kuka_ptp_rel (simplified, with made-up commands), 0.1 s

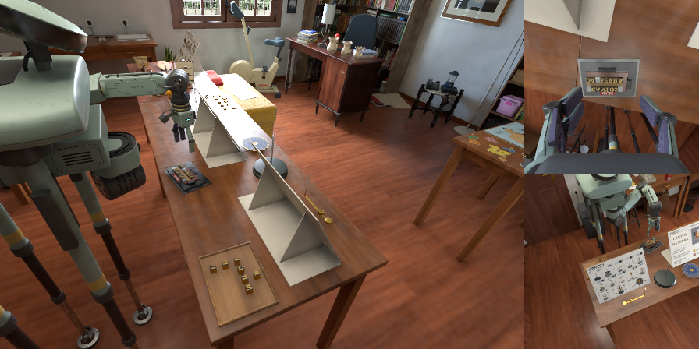R joints -115 108 68 128 -117 -95 -32, 461 241 174, -1 0 -100, 24 -97 0, 90. Torso joints 613. Base. Camera 307 -720 746, 37 71 -60, 90 -42 6

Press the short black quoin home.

PTP_REL {A1 -0.05, A2 0.09, A3 0.04, A4 0.00, A5 -0.05, A6 0.10, A7 0.06}
GRIP(90.0)
